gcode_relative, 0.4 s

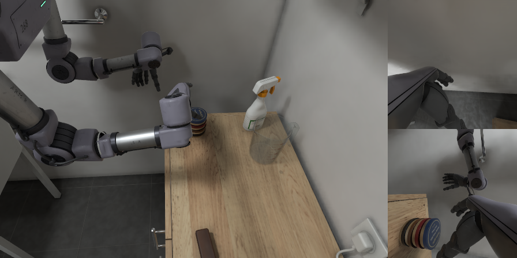R 453 8 151, 57 39 -72, -47 88 10, 89, tips 15 -3 126, 25 101 126, 5 102 125, -16 101 122, -38 95 107. L 306 280 38, 13 -25 -96, 57 -77 28, 96, tips 15 12 123, 26 -105 124, 5 -106 125, -16 -106 122, -40 -102 103. Camera 389 -617 712, 9 68 -73, 100 -9 4

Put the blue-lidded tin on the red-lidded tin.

T1 G91 G1 X-27.7 Y-18.8 Z23.7 A0.0 B0.0 C0.0 S82.2
T1 M100 (thumb) -0.1 0.1 0.2
T1 M100 (index) -0.1 -2.4 0.0
T1 M100 (middle) 0.0 -1.7 -0.4
